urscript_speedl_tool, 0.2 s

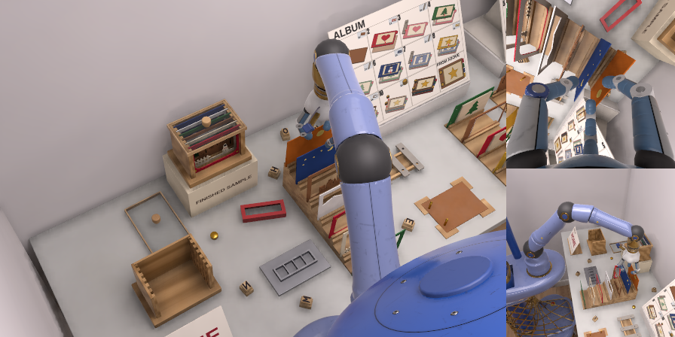R 156 1192 984, 0 100 0, -52 0 86, 41, tips 0 -29 147, 25 14 146, -25 14 146. Base. Camera 1424, 0 80 60, 100 0 0

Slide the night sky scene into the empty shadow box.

speedl(in_tool([0.000, -0.005, 0.044, 0.00, 0.00, 0.00]), a=5)
rq_move(180)
set_thumb([0.000, 0.000, 0.000])
set_index([0.000, 0.000, 0.000])
set_middle([0.000, 0.000, 0.000])
set_base([0.000, 0.000, 0.00])
